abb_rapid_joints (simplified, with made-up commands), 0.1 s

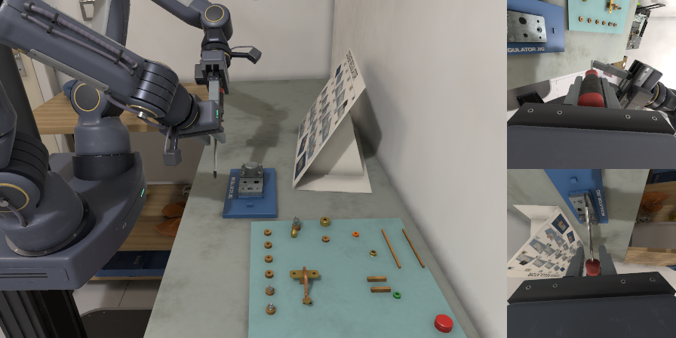R joints -15 8 -2 127 44 29 71, 387 -34 1036, 29 68 -67, -96 20 -21, 24. L joints -6 14 11 110 26 52 1, 388 13 1071, 0 -70 -72, 0 -72 70, 30. Torso joints 505. Base. Camera 498 -761 1350, -4 88 -47, 100 2 -4
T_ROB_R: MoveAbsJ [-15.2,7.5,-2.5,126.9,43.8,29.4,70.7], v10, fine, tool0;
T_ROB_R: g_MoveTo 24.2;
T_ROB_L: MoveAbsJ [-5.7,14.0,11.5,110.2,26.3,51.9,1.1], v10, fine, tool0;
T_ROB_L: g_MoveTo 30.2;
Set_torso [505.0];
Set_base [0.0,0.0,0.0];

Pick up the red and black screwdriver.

T_ROB_R: MoveAbsJ [-15.0,4.9,-3.6,126.4,40.2,32.4,73.5], v150, fine, tool0;
T_ROB_L: MoveAbsJ [-5.7,13.9,11.5,110.2,26.3,51.9,1.1], v10, fine, tool0;
T_ROB_L: g_MoveTo 1.4;
